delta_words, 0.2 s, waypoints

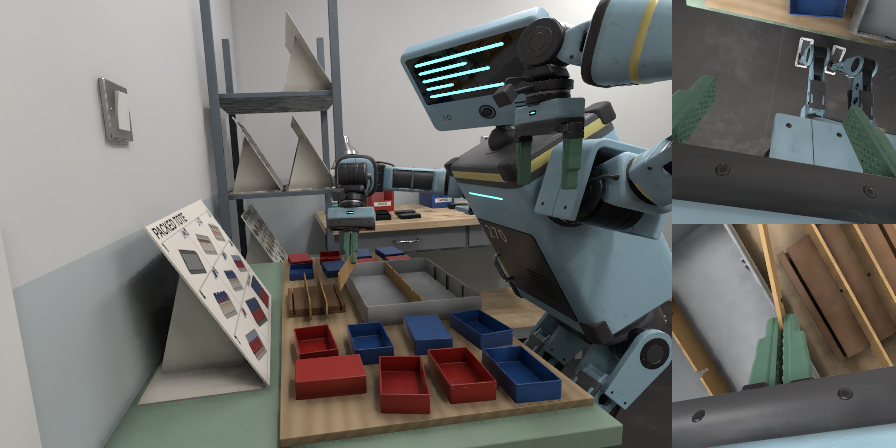R 23 232 901, -8 91 -41, -98 0 20, 2. L 340 49 645, 0 100 0, -9 0 100, 110. Base. Camera 344, -1 16 99, 100 5 0

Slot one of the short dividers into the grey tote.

R right 19 near 9 cw 9 close 2 L right 0 B500500500
